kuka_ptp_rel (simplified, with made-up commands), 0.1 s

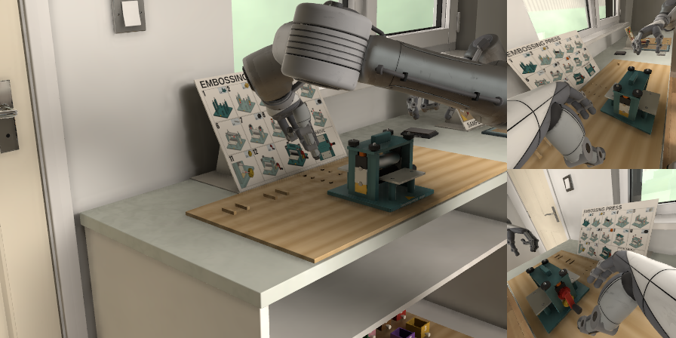R joints 90 88 -109 112 -13 25 154, 553 -198 929, -27 66 -70, 92 38 1, 60, tips 12 13 134, 26 89 136, 7 89 135, -11 43 72. L joints 95 85 -91 116 128 -41 4, 572 229 928, -28 -33 -90, -77 64 0, 59, tips 12 -13 134, 26 -88 135, 7 -89 135, -11 -43 71. Torso joints 555. Base. Camera -283 1229 1281, 69 -67 -29, -70 -71 -3

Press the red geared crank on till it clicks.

R: PTP_REL {A1 2.87, A2 -0.58, A3 -1.57, A4 -1.68, A5 -3.37, A6 2.65, A7 0.86}
R: GRIP(59.7)
L: PTP_REL {A1 0.72, A2 0.06, A3 0.25, A4 0.22, A5 -1.66, A6 -1.54, A7 -1.57}
L: GRIP(59.6)
